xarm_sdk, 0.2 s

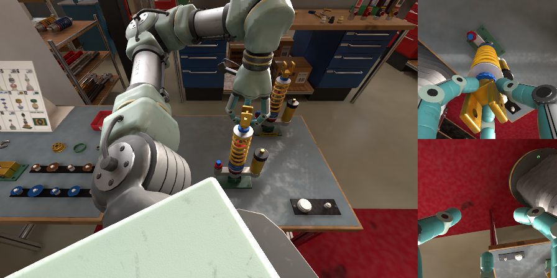R 335 -372 1131, 0 0 -100, -34 94 0, 73, tips 0 -44 146, 39 22 146, -38 22 146. L 325 340 1056, 0 0 -100, 66 75 0, 26, tips 0 20 146, 18 -10 146, -20 -11 146. Base. Head 61 48. Camera 63 71 1371, 32 59 -74, 88 -48 0
right.set_servo_cartesian([335.1, -371.6, 1131.3, -180.0, -0.1, -160.0])
right.set_gripper_position(435)
right.move_thumb(0.0, -44.4, 146.3)
right.move_index(38.8, 22.2, 146.4)
right.move_middle(-38.3, 21.8, 146.1)
left.set_servo_cartesian([325.4, 340.3, 1056.5, -180.0, 0.2, 138.8])
left.set_gripper_position(158)
left.move_thumb(0.0, 20.3, 146.3)
left.move_index(18.5, -9.8, 145.9)
left.move_middle(-19.7, -10.7, 145.8)
base.move(0.0, 0.0, 0.0)
head.move(61.1, 47.7)

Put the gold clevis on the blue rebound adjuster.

right.set_servo_cartesian([334.9, -372.3, 1131.2, -180.1, -0.1, -160.0])
right.set_gripper_position(436)
right.move_thumb(0.0, -44.6, 146.3)
right.move_index(38.6, 22.4, 146.4)
right.move_middle(-38.4, 22.0, 146.2)
left.set_servo_cartesian([324.4, 337.8, 1056.0, -179.9, 0.2, 104.0])
left.set_gripper_position(67)
left.move_thumb(0.0, 14.2, 143.8)
left.move_index(-1.7, -5.9, 136.4)
left.move_middle(1.1, -6.9, 136.4)
base.move(0.0, -0.1, 0.0)
